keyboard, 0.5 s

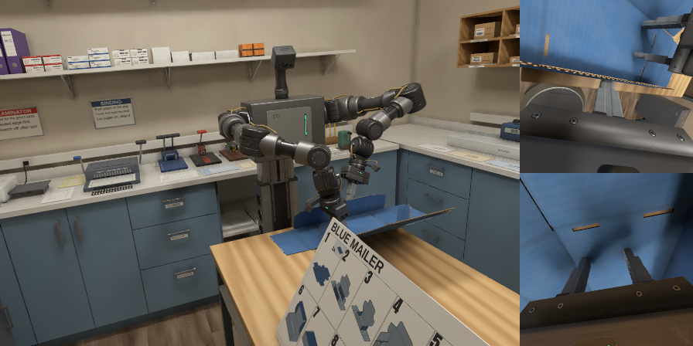R 240 577 1142, 25 96 10, -38 0 93, 55. L 306 518 1280, -32 86 -40, -82 -47 -34, 0. Base. Camera 594, -2 29 96, 100 8 0

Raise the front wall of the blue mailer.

L> a8 f8 w42 k2 q1 j2
